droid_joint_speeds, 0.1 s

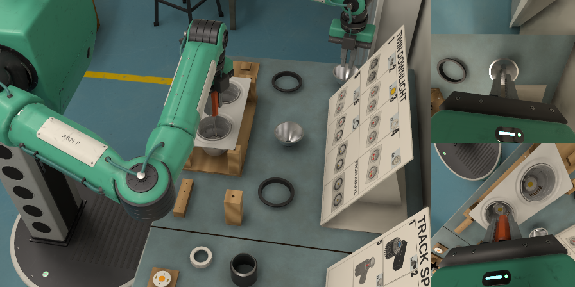R joints 81 23 -76 111 -94 102 117, 489 -29 945, -1 1 -100, 51 86 1, 25. L joints 84 20 -79 42 -100 91 -79, 806 251 881, 0 0 -100, 98 -17 0, 9. Torso joints 569. Base. Camera 738 -957 1868, -18 65 -74, 98 19 -6

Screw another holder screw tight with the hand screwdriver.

[-0.02, 0.00, 0.00, 0.00, -0.02, 0.00, 0.33, 1.00, 0.00, 0.00, 0.00, 0.00, 0.00, 0.00, 0.00, 0.91, 0.000, 0.000, 0.000, 0.00]
